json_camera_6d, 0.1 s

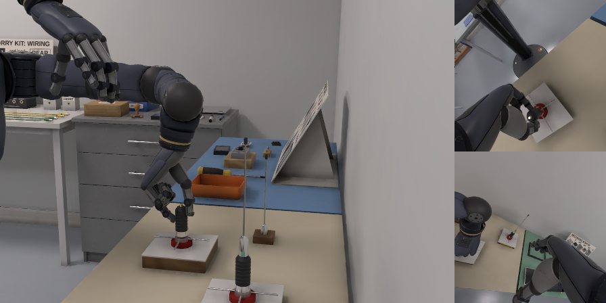R -223 -95 836, -1 97 23, 89 12 -43, 96, tips 15 -12 123, 21 106 124, 4 106 125, -13 107 122, -28 104 102. L -93 120 1045, 40 91 11, 89 -35 -28, 12, tips 15 -27 124, 15 -63 125, 6 -44 63, -10 -42 56, -22 -42 51. Camera 450, 1 -97 -23
{"right": {"position": [-0.223, -0.095, 0.836], "rotation": [0.448, -0.200, 0.871, 0.894, 0.115, -0.433], "gripper": 0.096, "thumb": [0.015, -0.012, 0.123], "index": [0.021, 0.106, 0.124], "middle": [0.004, 0.106, 0.125], "ring": [-0.013, 0.107, 0.122], "little": [-0.028, 0.104, 0.102]}, "left": {"position": [-0.093, 0.120, 1.045], "rotation": [0.214, -0.213, 0.953, 0.893, -0.352, -0.279], "gripper": 0.012, "thumb": [0.015, -0.027, 0.124], "index": [0.015, -0.063, 0.125], "middle": [0.006, -0.044, 0.063], "ring": [-0.010, -0.042, 0.056], "little": [-0.022, -0.042, 0.051]}}

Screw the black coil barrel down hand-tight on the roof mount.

{"right": {"position": [-0.223, -0.096, 0.837], "rotation": [0.448, -0.201, 0.871, 0.894, 0.114, -0.433], "gripper": 0.096, "thumb": [0.015, -0.012, 0.123], "index": [0.021, 0.106, 0.124], "middle": [0.004, 0.106, 0.125], "ring": [-0.013, 0.107, 0.122], "little": [-0.028, 0.104, 0.102]}, "left": {"position": [-0.094, 0.119, 1.048], "rotation": [0.654, -0.165, 0.738, 0.692, -0.263, -0.672], "gripper": 0.000, "thumb": [0.016, -0.046, 0.119], "index": [0.018, -0.048, 0.120], "middle": [0.006, -0.045, 0.063], "ring": [-0.010, -0.042, 0.056], "little": [-0.021, -0.042, 0.052]}}
